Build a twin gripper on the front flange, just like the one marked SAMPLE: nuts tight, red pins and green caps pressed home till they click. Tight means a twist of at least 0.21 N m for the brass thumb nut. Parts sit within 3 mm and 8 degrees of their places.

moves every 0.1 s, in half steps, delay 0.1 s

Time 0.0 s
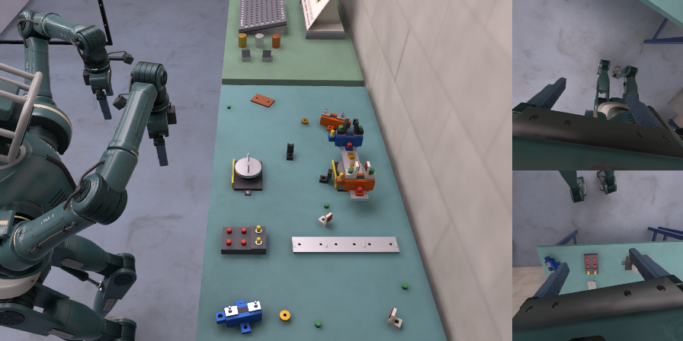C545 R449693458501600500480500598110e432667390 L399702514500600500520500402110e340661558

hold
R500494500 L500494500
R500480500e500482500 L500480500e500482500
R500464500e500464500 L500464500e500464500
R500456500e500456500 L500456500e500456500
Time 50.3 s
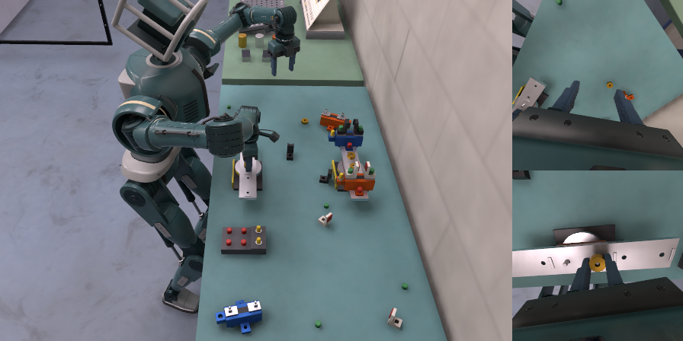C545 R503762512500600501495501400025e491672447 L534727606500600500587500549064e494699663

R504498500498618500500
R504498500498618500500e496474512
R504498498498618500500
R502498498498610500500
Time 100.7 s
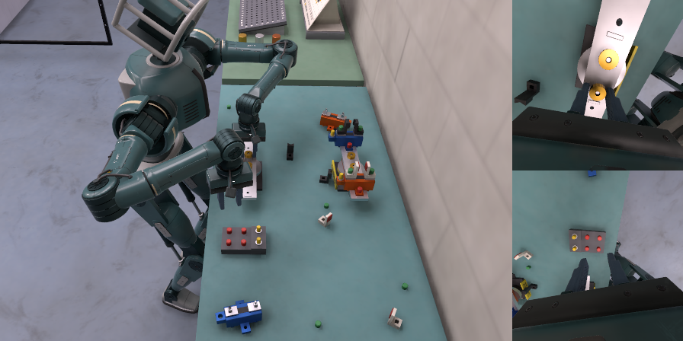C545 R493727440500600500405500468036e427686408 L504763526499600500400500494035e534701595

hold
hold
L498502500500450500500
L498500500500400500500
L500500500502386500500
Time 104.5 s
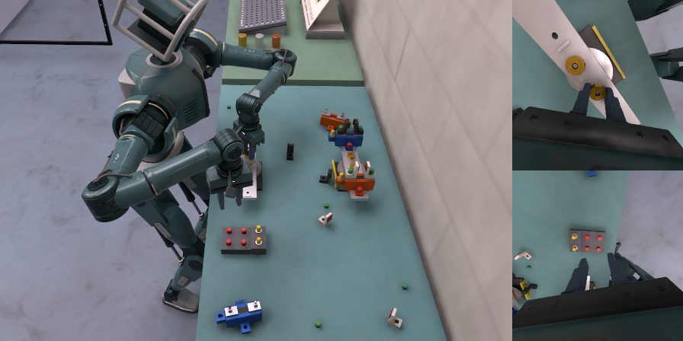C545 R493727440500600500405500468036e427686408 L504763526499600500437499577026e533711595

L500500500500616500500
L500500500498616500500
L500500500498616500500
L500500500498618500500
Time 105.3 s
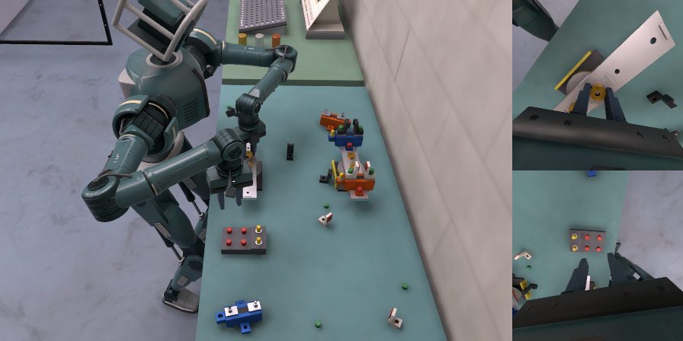C545 R493727440500600500405500468036e427686408 L504763526499600501594500535026e534706595

L500500500500616500500
L500500500500616500500
L500500500500618500500
L500500500498620502500
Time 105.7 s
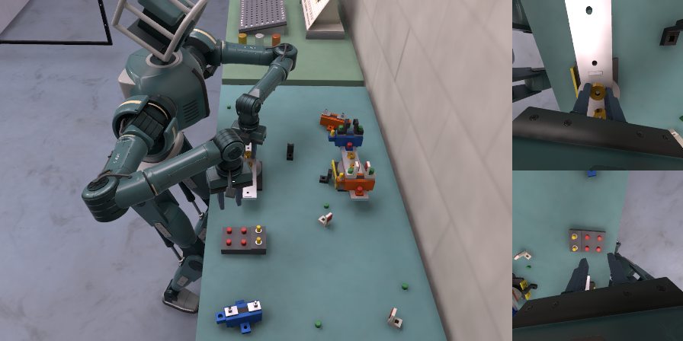C545 R493727440500600500405500468036e427686408 L504763526500600501591501459025e534705595

L500500500498618502500e500488502
L500500500500618500500
L500500500500616500500
L500500500500618500500
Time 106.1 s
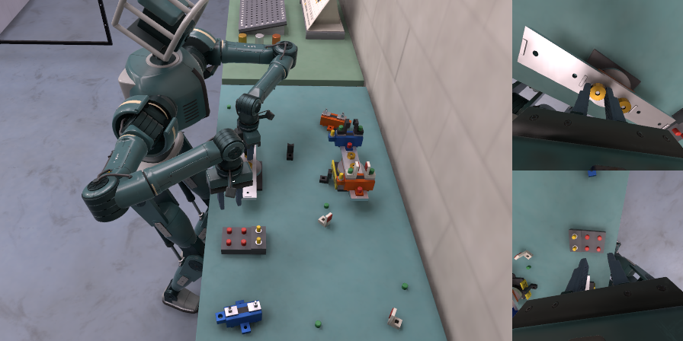C545 R493727440500600500405500468036e427686408 L504763526500600501525501403025e534703595

L500500500500618502500
L500500500500616502500
L500500500498616500500
L500500500498616500500
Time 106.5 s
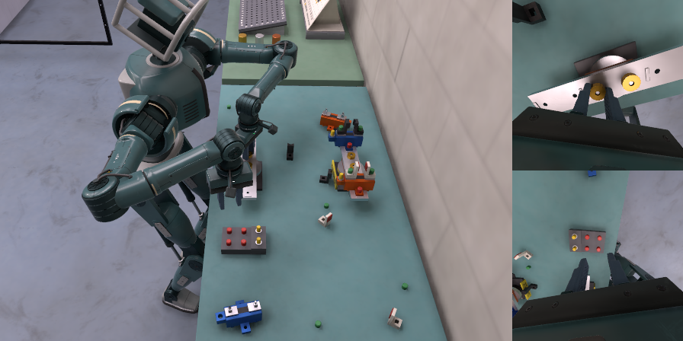C545 R493727440500600500405500468036e427686408 L504763526500600501439500420025e534702595

L500500498500616500500
L500498498500608500500
L500498498500568500500e500492496
L500498498500524500500
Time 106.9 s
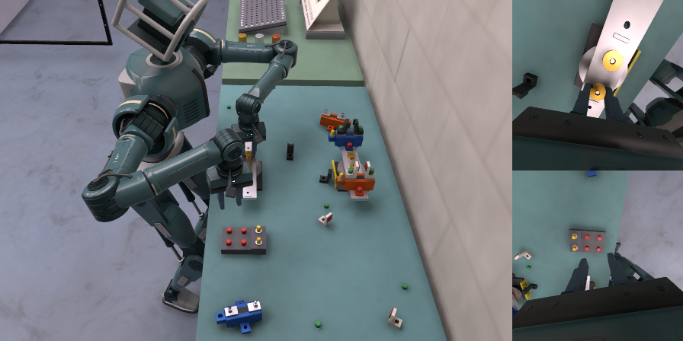C545 R493727440500600500405500468036e427686408 L504763526500600501401500489025e534702595

hold
hold
L498498498500500500514
L498498498500500500511
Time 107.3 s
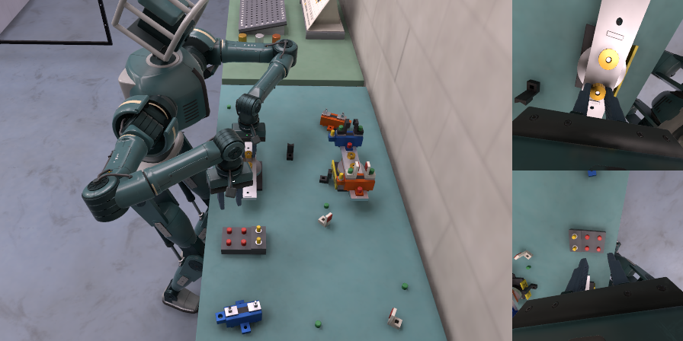C545 R493727440500600500405500468036e427686408 L504763526500600501400500494029e534701594

L500500500
hold
hold
hold
L500500500500452500500
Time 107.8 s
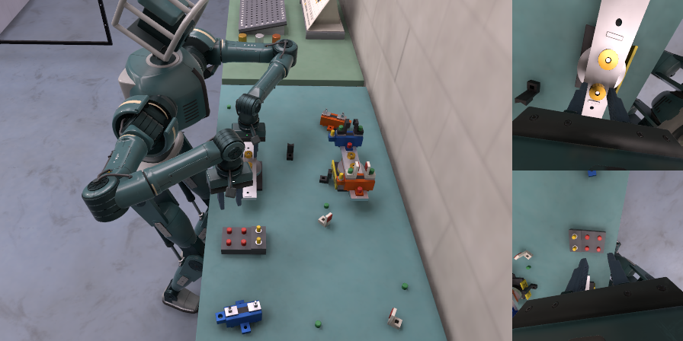C545 R493727440500600500405500468036e427686408 L504763526500600501400500494036e534701594

L500500500500404500500
L500500500500390500500
L500500500500388500500
L500500500500388498500
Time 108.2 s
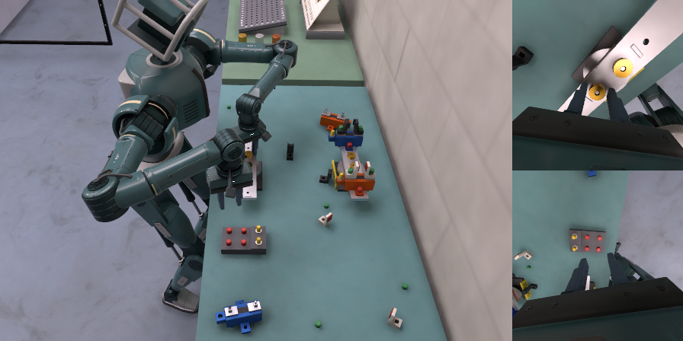C545 R493727440500600500405500468036e427686408 L504763526499600501419500441036e534702594

L500500500500390498500
L500500500500388500500
L500500500500388502500
L500500500500390500500e500498500
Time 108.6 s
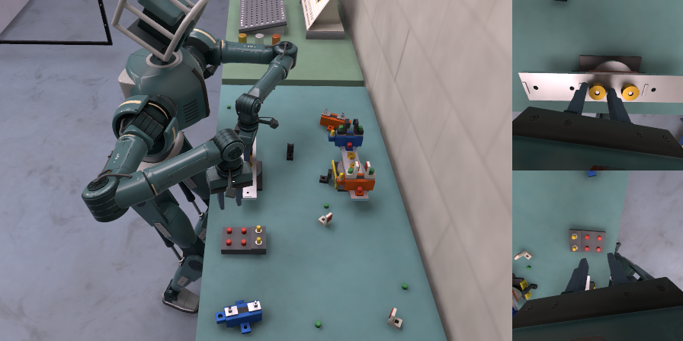C545 R493727440500600500405500468036e427686408 L504763526500600500502500400036e534703595

L500500500502388500500
L498500500502388500500
L500500500500388500500
L500500500500388498500
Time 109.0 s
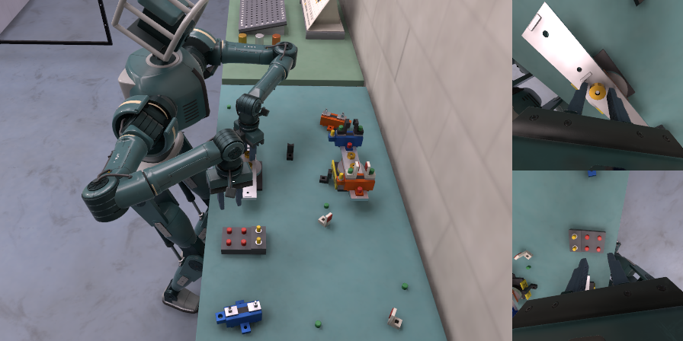C545 R493727440500600500405500468036e427686408 L504763526499600501570501428036e534703595

L500500500500388500500
L500500500500390500500
L500500500502388500500
L500500500502388500500
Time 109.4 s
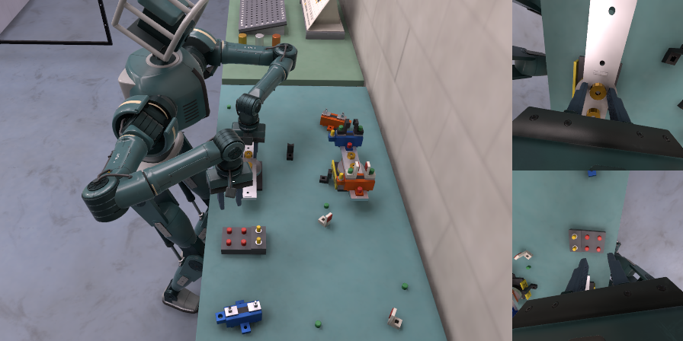C545 R493727440500600500405500468036e427686408 L504763526499600500600501506036e534705595

L500500500500388498500
L500500500500390498500
L500500500500388500500
L500500500500388500500
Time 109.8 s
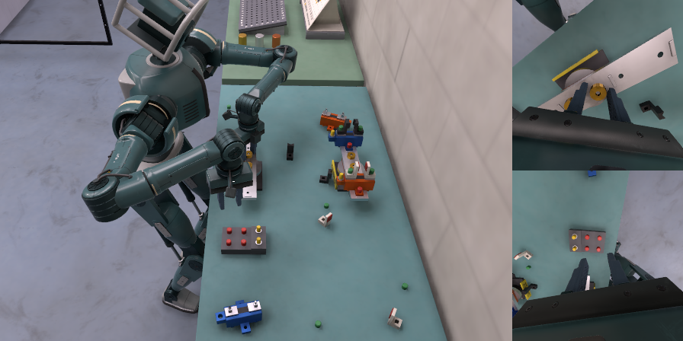C545 R493727440500600500405500468036e427686408 L504763526500600500561500579036e534707595

L500500500502396500500
L500500500502436500500
L500500500500478500500
hold
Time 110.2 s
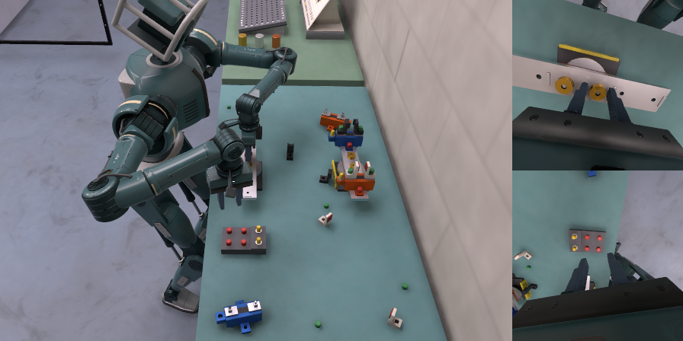C545 R493727440500600500405500468036e427686408 L504763526499600501495499600036e533709595

L500500500500500500500
hold
L500500500500500500464
hold
hold
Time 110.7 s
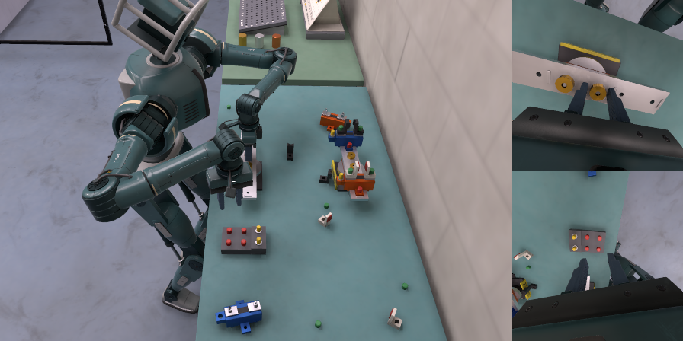C545 R493727440500600500405500468036e427686408 L504763526499600500494500600030e533709595

hold
hold
hold
L500500500500548500500
L500500500500596500500e502484500
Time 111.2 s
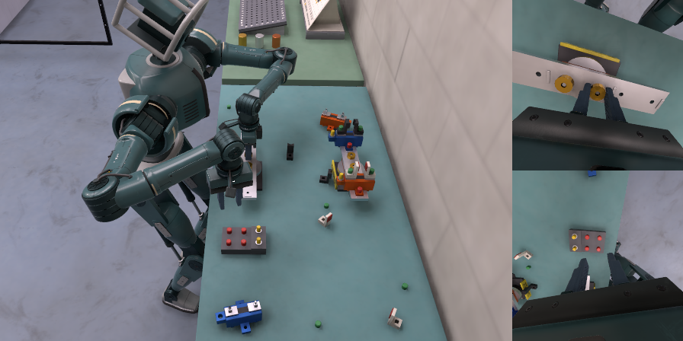C545 R493727440500600500405500468036e427686408 L504763526499600500499500600025e533709595

L500500500500612500500
L500500498500612500500
L500500498500614500500
L500500498498614500500
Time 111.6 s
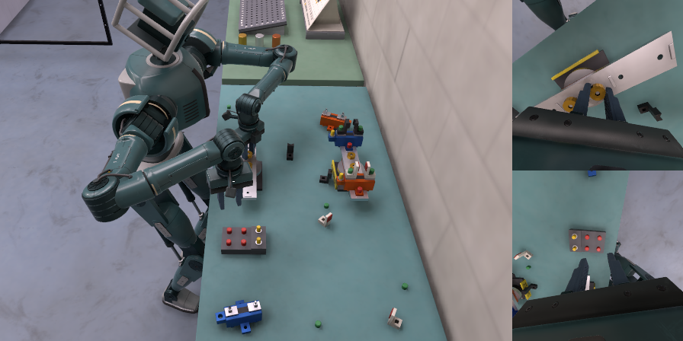C545 R493727440500600500405500468036e427686408 L504763526500600501574500567025e534706595

L500500498498612502500
L500500498498614502500
L500500498498612502500
L500500498498612500500
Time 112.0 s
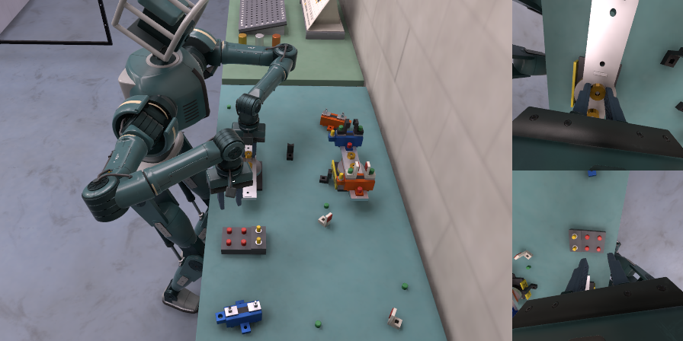C545 R493727440500600500405500468036e427686408 L504763526499600501599501487025e534705595

L498500498498612500500e500488498
L498500498500614500500
L498500498500612502500
L498498498498612502500
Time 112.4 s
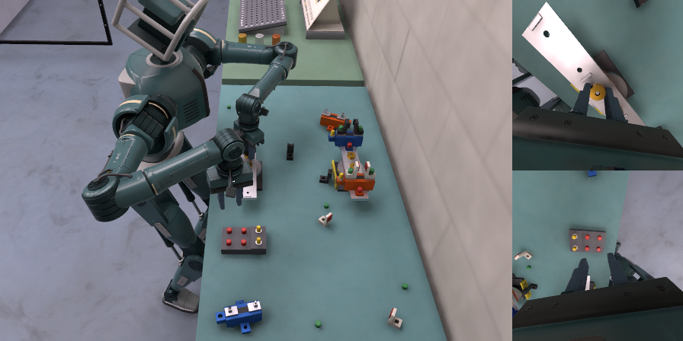C545 R493727440500600500405500468036e427686408 L504763526500600501554501416025e534703595

L498498498498612502500
L498498500500606502500
L498498500500566500500
L498498500500524500500
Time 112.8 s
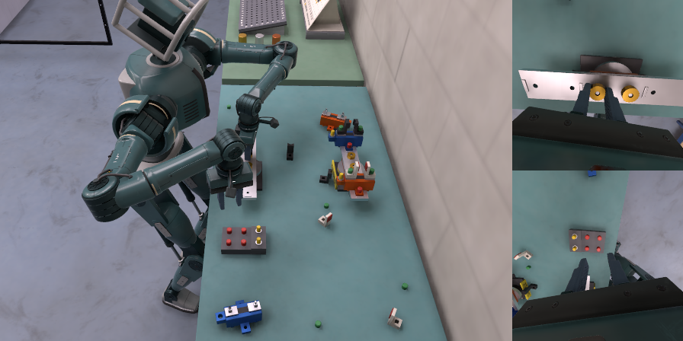C545 R493727440500600500405500468036e427686407 L504763526500600501480501402025e534703595

hold
hold
L498498500500502500514
L498498500500502500511
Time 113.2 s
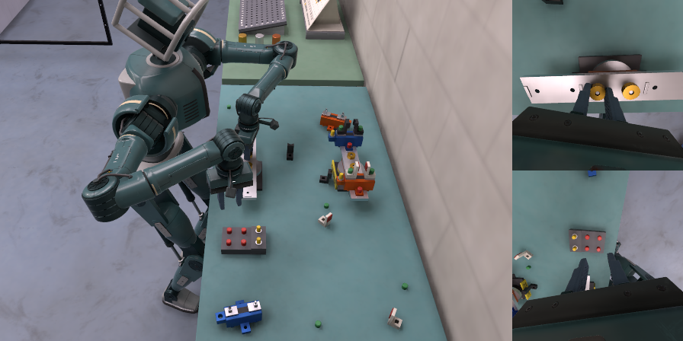C545 R493727440500600500405500468036e427686408 L504763526500600501475501403026e534702595

hold
hold
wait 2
L500486500500500500520
L502466502500496500500
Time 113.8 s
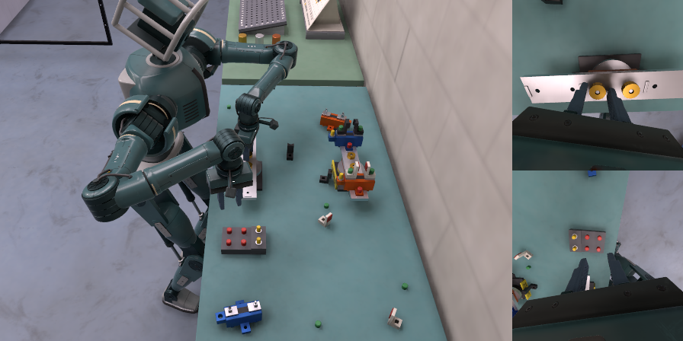C545 R493727440500600500405500468036e427686408 L504763526500600501475501403036e534702594

L516446512500480500500
L532436526500460500500
L556454545500438500500
L575480561500420500500e489484590
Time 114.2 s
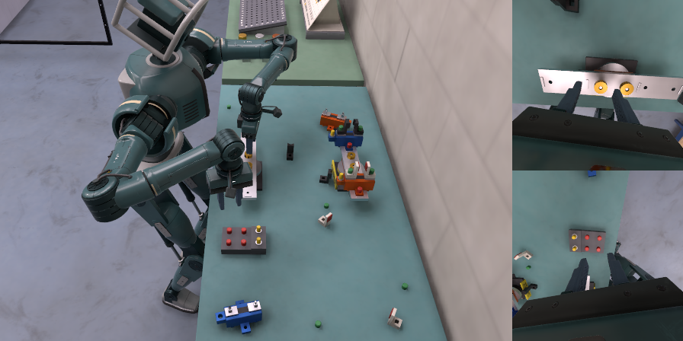C545 R493727440500600500405500468036e427686407 L507752529500600500490500400056e534697599

L585494569500414500500
L585496569500414500500
L585496567500414498500
L585496567500414498500
